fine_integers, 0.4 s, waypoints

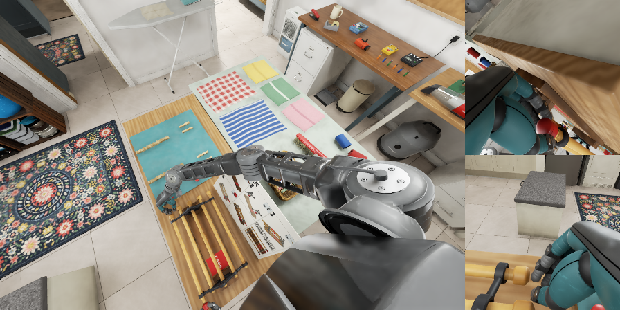R 476 102 917, -43 20 -88, 49 87 -4, 5, tips 15 37 124, 23 57 125, 6 57 125, -10 40 66. L 80 247 918, 95 -30 2, 27 87 42, 14, tips 15 -34 124, 24 -65 125, 6 -62 125, -10 -44 55. Base. Camera 200 -45 1733, 28 -31 -91, -74 -67 0
47617,10163,91714,-6919,-25638,-1173,537,1478,3662,12429,2334,5699,12525,637,5699,12542,-990,3998,6625,8045,24679,91836,5643,14405,1006,1425,1485,-3409,12415,2388,-6455,12499,620,-6214,12508,-982,-4357,5548,0,0,0

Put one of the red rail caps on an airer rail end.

47617,10178,91717,-6919,-25637,-1174,533,1491,3684,12426,2335,5711,12529,633,5704,12486,-988,3989,6670,8693,24496,91815,5642,14412,1008,0,1795,-6043,11318,2135,-5054,12015,580,-4931,11914,-980,-4295,5570,4,-4,4
